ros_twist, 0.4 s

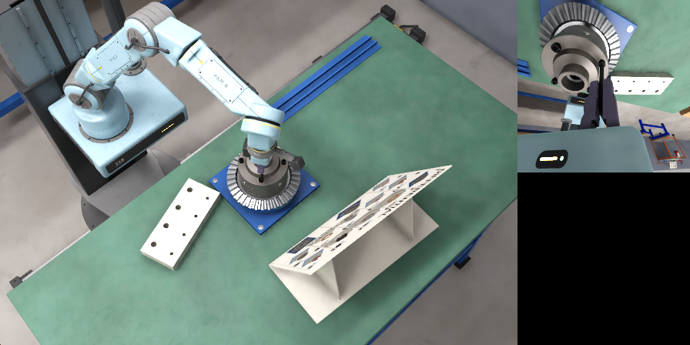R 603 160 194, -2 -5 -100, 59 -81 3, 5. Base. Camera 1176 -290 1453, -39 30 -87, 66 75 -4

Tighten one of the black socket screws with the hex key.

twist: {linear: {x: 0.000, y: 0.001, z: 0.000}, angular: {x: 0.01, y: -0.01, z: 0.33}}
gripper: {position: 0.000}
cmd_vel: {linear: {x: 0.000, y: 0.000}, angular: {z: 0.000}}
